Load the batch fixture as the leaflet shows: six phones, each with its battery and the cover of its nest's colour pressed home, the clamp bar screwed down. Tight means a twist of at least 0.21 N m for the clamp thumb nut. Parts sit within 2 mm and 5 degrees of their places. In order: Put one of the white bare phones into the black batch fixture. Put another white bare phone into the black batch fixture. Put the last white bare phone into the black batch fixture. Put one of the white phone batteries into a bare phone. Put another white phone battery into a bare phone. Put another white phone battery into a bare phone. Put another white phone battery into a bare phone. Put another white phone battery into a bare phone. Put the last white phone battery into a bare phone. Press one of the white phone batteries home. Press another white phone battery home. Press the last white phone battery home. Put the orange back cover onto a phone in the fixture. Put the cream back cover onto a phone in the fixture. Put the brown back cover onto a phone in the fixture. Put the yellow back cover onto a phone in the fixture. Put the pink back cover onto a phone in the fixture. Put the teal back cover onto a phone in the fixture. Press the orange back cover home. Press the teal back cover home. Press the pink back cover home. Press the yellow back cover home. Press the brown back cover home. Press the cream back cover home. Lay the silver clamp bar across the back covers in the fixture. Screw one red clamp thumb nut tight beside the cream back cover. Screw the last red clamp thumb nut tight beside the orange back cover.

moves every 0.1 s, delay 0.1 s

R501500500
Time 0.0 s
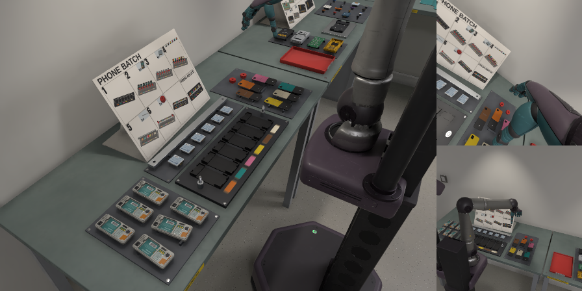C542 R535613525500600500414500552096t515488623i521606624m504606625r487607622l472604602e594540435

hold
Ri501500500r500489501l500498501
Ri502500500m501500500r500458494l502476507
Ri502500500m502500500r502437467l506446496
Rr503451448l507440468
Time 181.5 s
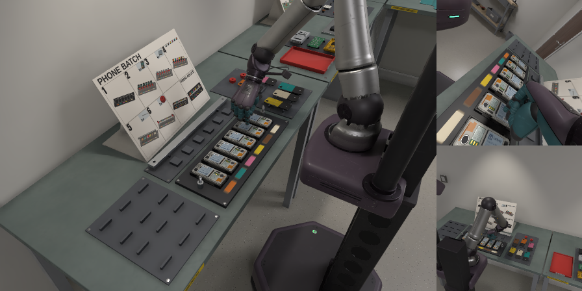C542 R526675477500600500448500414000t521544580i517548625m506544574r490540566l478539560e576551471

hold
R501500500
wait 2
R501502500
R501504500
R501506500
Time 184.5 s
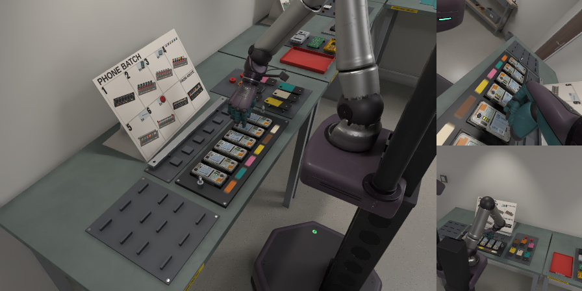C542 R522674471500600500448500414000t521544580i517547624m506544574r490540566l478539560e575550468

R491504482
R496507490
R498509495
R499509498
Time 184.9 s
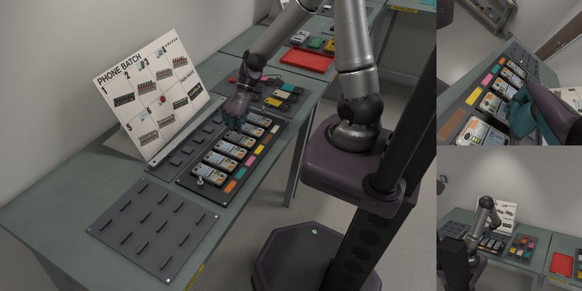C542 R518675464500600500448500414000t521544580i517548624m506544574r490540566l478539560e573551468

R500508498
R501507499
R501506499
hold
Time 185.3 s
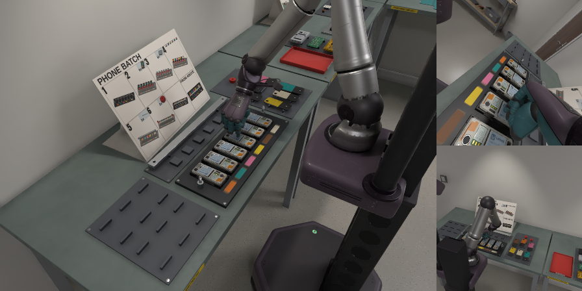C542 R517678464500600500448500414000t521544580i517547624m506544574r490540566l478539560e572552470

hold
R502504501i499503501
hold
Ri499504501
hold
Ri499505501
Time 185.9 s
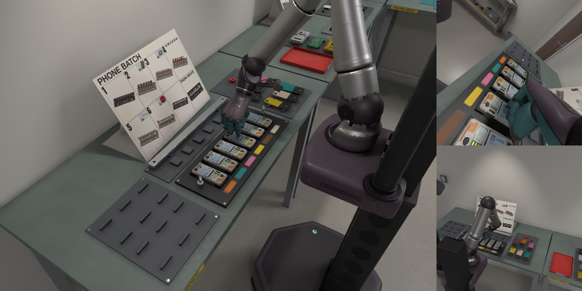C542 R517678463499600500448500414000t521544580i518546624m506544574r490540566l478539560e572552470

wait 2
R502500501
R502495501
R500490499i499506502
R498486495
R494488488i500501500
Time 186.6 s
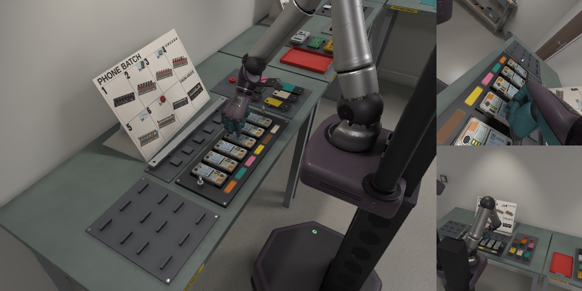C542 R517677464500600500448500414000t521544580i517548624m506544574r490540566l478539560e572552469

R491493481e496496488
R486497475i500498499
R484499471
R484500472
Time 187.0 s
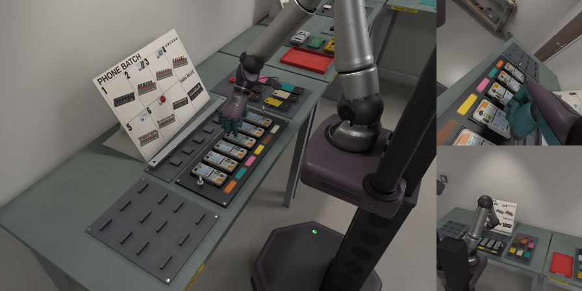C542 R515674459500600500449500414000t521544580i517548624m506544574r490540566l478539560e572550465

R487502478
R492505485
R496508492
R499509496
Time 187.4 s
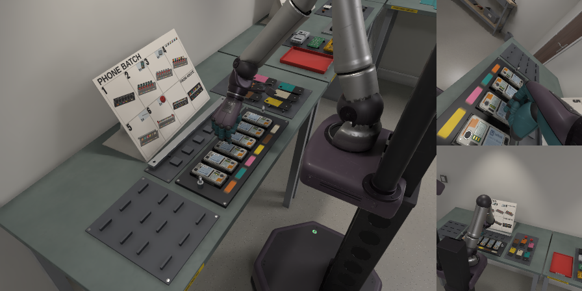C542 R510675451500600500448500414000t521544580i517548624m506544574r490540566l478539560e569550464

R500508498
R500507499
R501506500i499503501
R501505500
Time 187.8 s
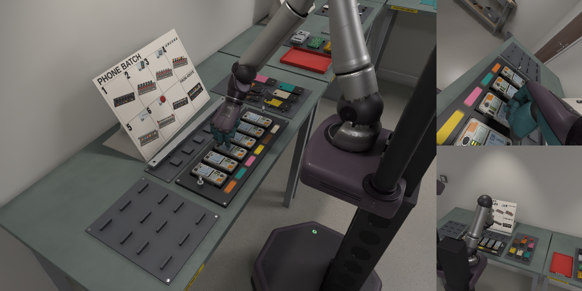C542 R509678450500600500448500414000t521544580i517548624m506544574r490540566l478539560e567552466

hold
Ri499503501
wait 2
R502500501
R502495501i499504502
R501491499
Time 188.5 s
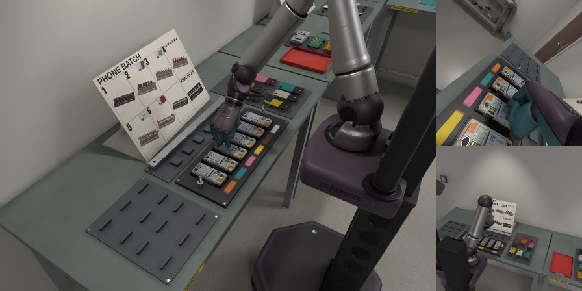C542 R509678450500600500449500414000t521544580i517547624m506544574r490540566l478539560e567552466

R499487495i500503501
R495489488i500498499
R491493482
R486498475i500497499
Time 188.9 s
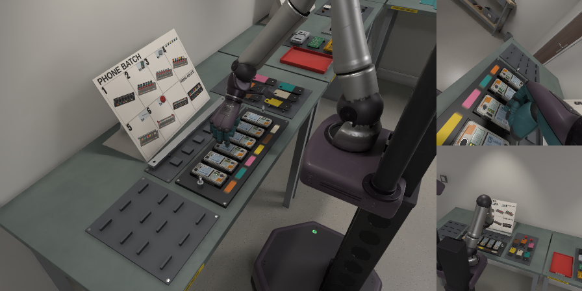C542 R508675448500600500448500414000t521544580i517550625m506544574r490540566l478539560e568551464

R483500471i500499500
R484500473
R487501477
R493504485
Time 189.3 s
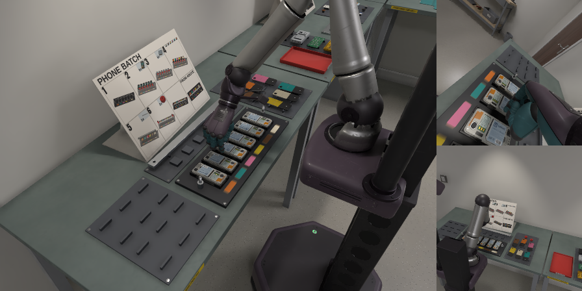C542 R503674440500600500449500414000t521544580i517548624m506544574r490540566l478539560e565551462

R497507492
R499509497
R501509499
R501508500
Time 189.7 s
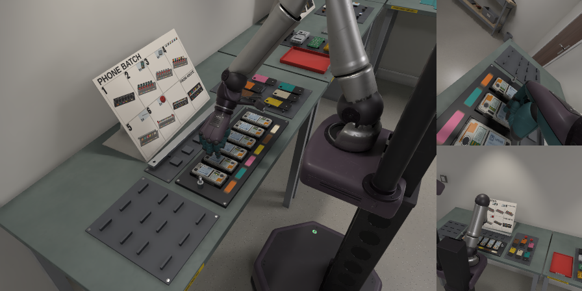C542 R501676436500600500448500414000t521544580i517548624m506544574r490540566l478539560e562552462

R501507501
hold
hold
hold
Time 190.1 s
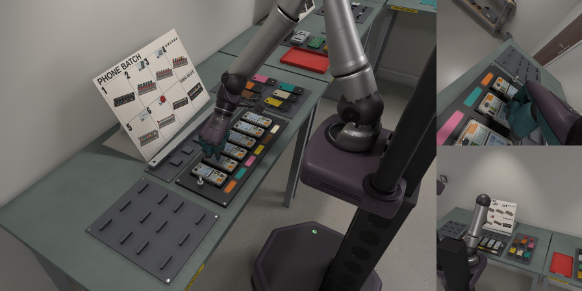C542 R501678436500600500449500414000t521544580i517546624m506544574r490540566l478539560e561553464

Ri500502501
hold
Ri499503501
Ri499504501
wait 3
R502500501i499505502
R501496501
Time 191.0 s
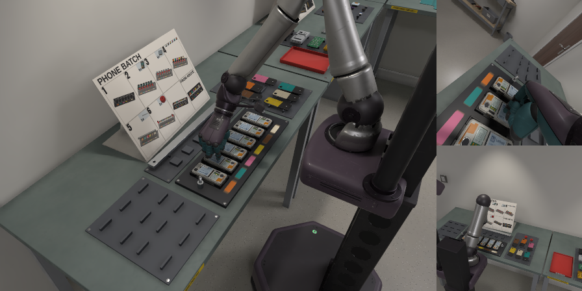C542 R501678436500600500448500414000t521544580i518546624m506544574r490540566l478539560e561554464

R500491499i499505502
R497487496i499504501
R494488490i500499500
R491492484i500498500e495497488
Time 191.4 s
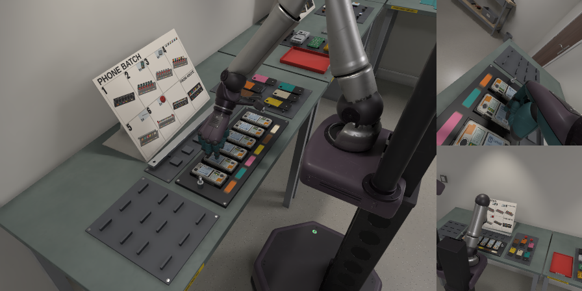C542 R500675435500600500448500414000t521544580i517549625m506544574r490540566l478539560e562552462

R486496477
R483498473
R484499474
R487500477
